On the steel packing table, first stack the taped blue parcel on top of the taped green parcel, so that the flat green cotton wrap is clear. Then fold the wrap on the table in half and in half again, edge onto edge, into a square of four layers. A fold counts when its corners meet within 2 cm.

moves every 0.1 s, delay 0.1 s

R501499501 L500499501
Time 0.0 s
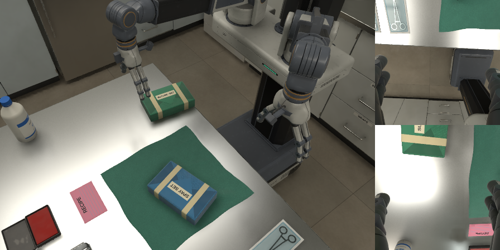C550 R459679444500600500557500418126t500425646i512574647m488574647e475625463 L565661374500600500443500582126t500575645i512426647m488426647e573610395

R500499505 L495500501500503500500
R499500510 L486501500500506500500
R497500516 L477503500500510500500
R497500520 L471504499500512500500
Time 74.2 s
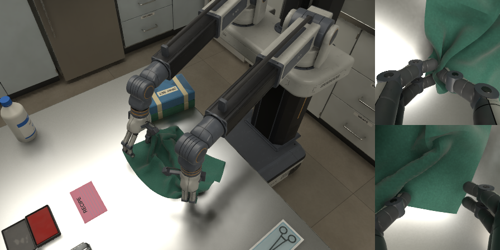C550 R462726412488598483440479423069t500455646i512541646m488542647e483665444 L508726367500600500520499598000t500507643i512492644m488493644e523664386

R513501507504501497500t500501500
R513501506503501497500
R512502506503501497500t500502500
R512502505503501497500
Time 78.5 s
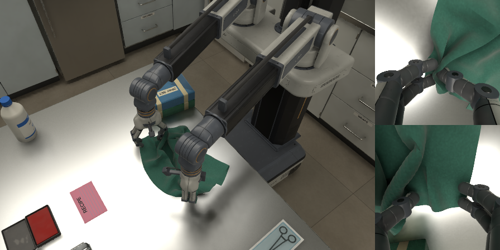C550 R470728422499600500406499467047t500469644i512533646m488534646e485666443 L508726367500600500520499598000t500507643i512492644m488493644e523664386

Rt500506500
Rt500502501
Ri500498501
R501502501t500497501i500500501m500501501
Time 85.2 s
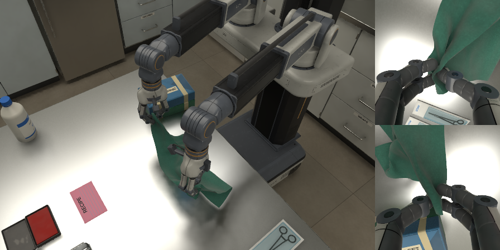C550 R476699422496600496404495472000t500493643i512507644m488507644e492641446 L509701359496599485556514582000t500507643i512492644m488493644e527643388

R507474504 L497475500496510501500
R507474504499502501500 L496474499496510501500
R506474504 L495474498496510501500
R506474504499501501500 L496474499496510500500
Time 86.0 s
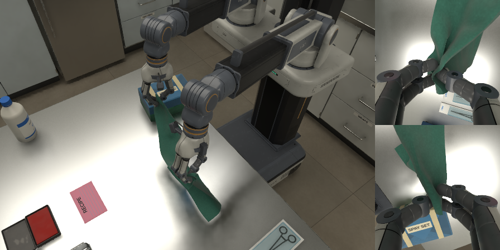C550 R480679424494600494403493476000t500493643i512507644m488507644e497625450 L506682357490597477576522561000t500507643i512493644m488493644e527628391

R508476506499501501500 L496475500497509500500
R507477505 L496477500496509500500
R507478506499501501500 L495478500496509501500
R506480506 L495480499497509501500
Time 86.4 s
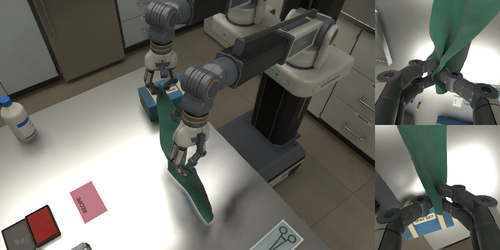C550 R483670426492599493403491478000t500493643i512507644m488507644e500617452 L504672357487596474583525550000t500507643i512493644m488493644e527621392

R506481506499502500500 L496480499497508500500
R505483504 L497482499497508500500
R505483503499501501500 L497483500497507500500
R505485504499501501500 L497485500497507501500
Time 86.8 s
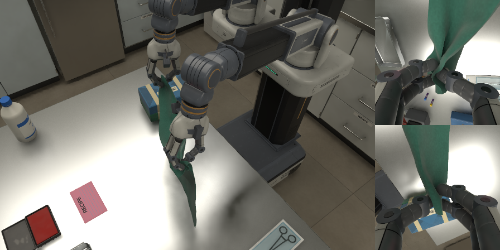C550 R485663428492599492402490480000t500493643i512507644m488507644e502611454 L502665356483594472588528538000t500507643i512493644m488493644e527615392

R505486505 L497486501497506501500
R504488504 L498487501497506500500
R504490503500501501500 L499488501498505500500
R503494502 L500492501499504500500
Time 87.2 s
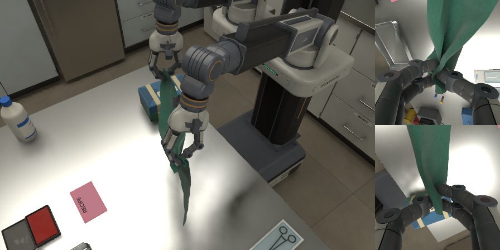C550 R487658429491599491402489481000t500494643i512507644m488507644e504607455 L500659355480593469591529529000t500507643i512493644m488493644e528611393

hold
hold
hold
hold
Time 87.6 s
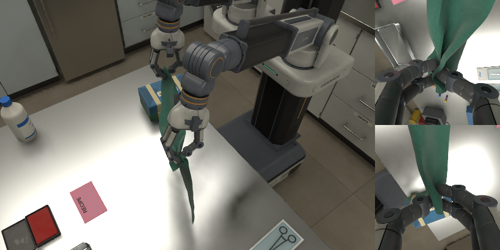C550 R487656429490599491402489482000t500494643i512507644m488507644e505606455 L500658355479593470592530526000t500507643i512493644m488493644e528610393

hold
hold
hold
hold
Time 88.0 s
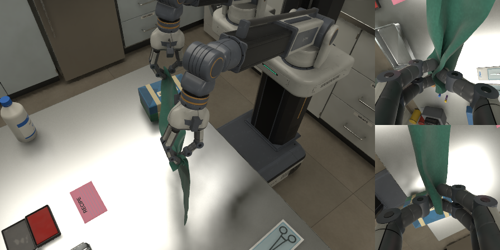C550 R487656429490599491402489482000t500494643i512507644m488507644e505606455 L500658355479593470592530526000t500507643i512493644m488493644e528610393

hold
hold
hold
hold
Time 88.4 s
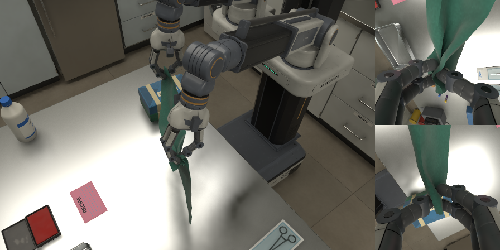C550 R487656429490599491402489482000t500494643i512507644m488507644e505606455 L500658355479593470592530526000t500507643i512493644m488493644e528610393

hold
hold
hold
hold
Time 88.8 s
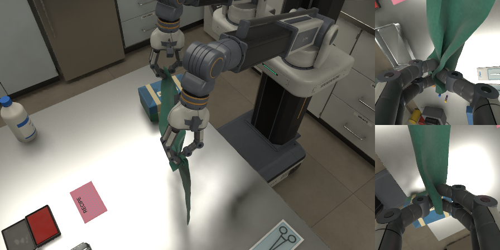C550 R487656429490599491402489482000t500494643i512507644m488507644e505606455 L500658355479593470592530526000t500507643i512493644m488493644e528610393

hold
hold
hold
hold
hold
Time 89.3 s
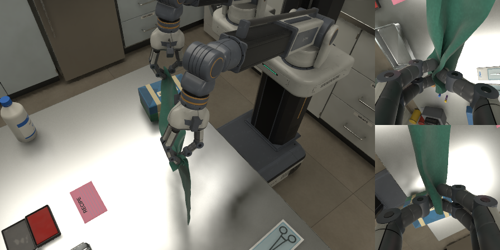C550 R487656429490599491402489482000t500494643i512507644m488507644e505606455 L500658355479593470592530526000t500507643i512493644m488493644e528610393

L500498502
R500499503500501499500 L498498503500501500500
R500499505500502499500 L496500504499502500500
R500499506500503499500 L494501505499502500500
R500499507501503499500 L492502506500503500500
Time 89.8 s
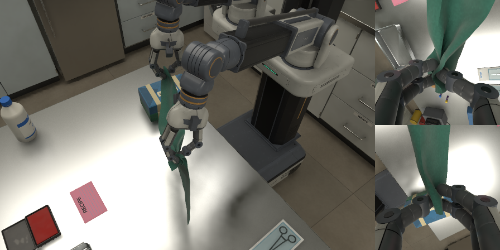C550 R487657430491599492402489483000t500494643i512507644m488507644e504606456 L499658356478593470592530525000t500507643i512493644m488493644e527610393

R499499508501503498500 L490503507500503500500
R499499509501502498500 L489504508500503500500
R499500510501502498500 L489505509499502500500
R500500510501503499500 L490504509499503500500
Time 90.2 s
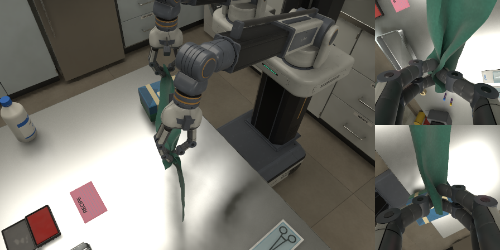C550 R487657433493599493401492487000t500494643i512507644m488507644e503606457 L495660358477593470593529521000t500507643i512493644m488493644e524612395

R500500510501503499500 L490503509m500505499
R500500510501503499500 L489502509500503500500
R499500509501503498500 L490503508500503500500
R499499508501503498500 L491503507500503499500t500493497
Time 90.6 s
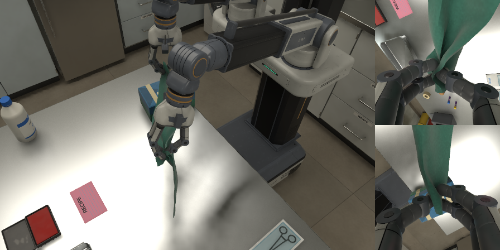C550 R486658436494600495401494491000t500494643i512507644m488507644e502607460 L490662361476593470594529517000t500507643i512493644m488493645e521614398

R500499507 L493502506m500505498
R500498505500502499500 L495501505500502500500i500506498
R500498504500502499500 L498500504
Lm500506498
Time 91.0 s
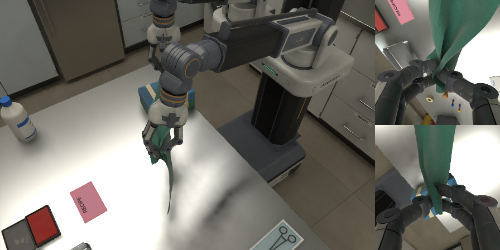C550 R486658439496600496400496494000t500494643i512507644m488507644e501607461 L487664363476593471595529514000t500506643i512493644m488493645e518615399

L500498502499501500500
L501498501
hold
hold
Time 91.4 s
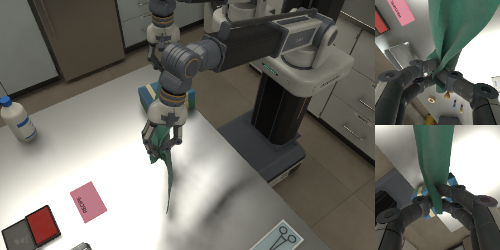C550 R486658439497600496400496495000t500494643i512507644m488507644e501607461 L487664364476593471595529513000t500507643i512493645m488493645e518615399

Lt500492497
hold
hold
Li500507498
Lm500507497
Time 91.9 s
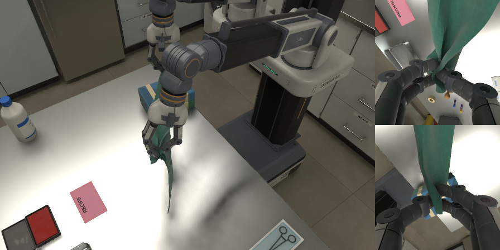C550 R486658439497600496400496495000t500494643i512507644m488507644e501607461 L487664364476593471595529513000t500506643i512493645m488493645e518615399

Lt500492496
hold
R503499501 L502499501501500499500
R506500502 L504500502502500499500
R508502502501500500500 L507502502502500498500
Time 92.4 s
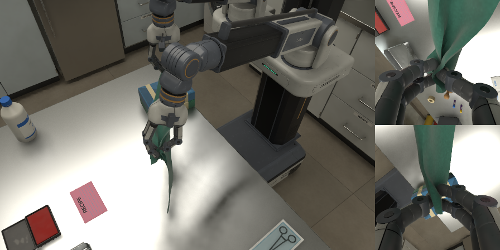C550 R486658439497600496400496495000t500494643i512507644m488507644e501607461 L487664364477593472595528513000t500506643i512493645m488493645e518615399

R510504502 L509503502503500498500
R512505502501500499500 L510504502503500497500
R514505502501500499500 L512505501503500497500
R514506502501500499500 L513507501503500497500
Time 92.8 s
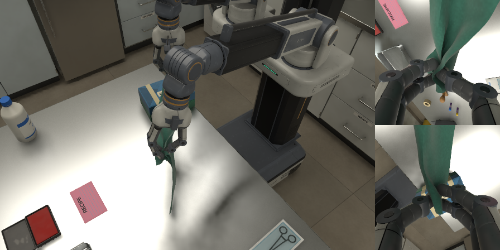C550 R490660439497600497400497495000t500494643i512507644m488507644e504609461 L490666364479595475596524514000t500506643i512493645m488493645e519616398

R515509502501500499500 L513508500504500497500
R515511502 L514509501504500496500
R515512502501500499500 L515510502504500496500
R515511502 L516511502504500497500
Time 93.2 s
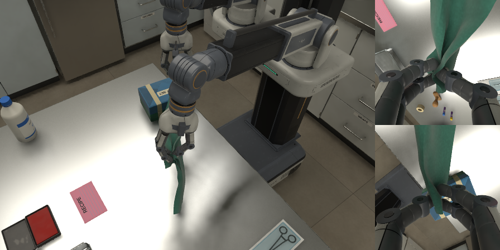C550 R496664440498600499400498495000t500494643i512507644m488507644e508612461 L496670364484597480597519515000t500506643i512493645m488493645e521618395

R515512502501500499500 L516511501504500497500
R516512501 L516512501504500496500
R516513500 L516512501504500496500
R516512501 L517512501504500496500
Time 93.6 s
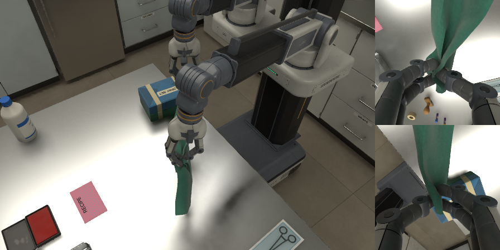C550 R502670440499600500400499495000t500494643i512507644m488507644e513617461 L502676365489598486598513516000t500506643i512493645m488493645e525622393

R517513501500500499500 L517511501504500497500
R518513501 L517511501504500497500
R518513501 L517512501504500497500
R516512502 L516513501504500496500
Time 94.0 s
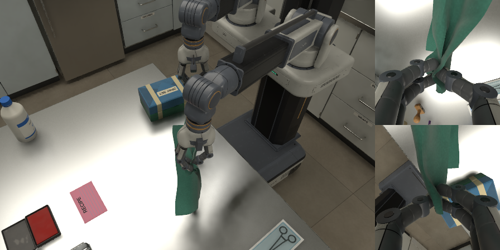C550 R509676440500600500400500495000t500494643i512507644m488507644e518622462 L509681365493599492598508517000t500506644i512493645m488493645e528626390

R516512502 L515512500504500496500
R515513502 L515511500503500497500
R514513501 L515510500503500497500
R513511501 L514511501503500498500t500491496
